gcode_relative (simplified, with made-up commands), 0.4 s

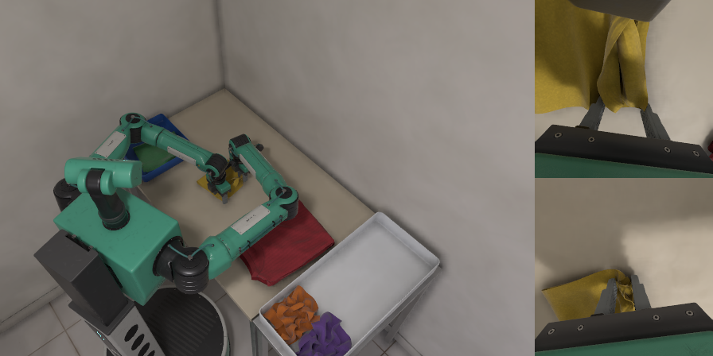R 648 -23 20, 0 0 -100, -30 -95 0, 24. L 512 -1 15, 0 1 -100, -30 -95 -1, 56. Base. Camera -299 -758 1543, 52 33 -79, 54 -84 0

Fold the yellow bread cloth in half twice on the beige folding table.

T1 G91 G1 X-1.7 Y-1.6 Z1.0 A0.1 B0.1 C0.0 S39.9
T2 G91 G1 X-0.4 Y-0.7 Z3.4 A0.0 B0.0 C0.0 S55.9
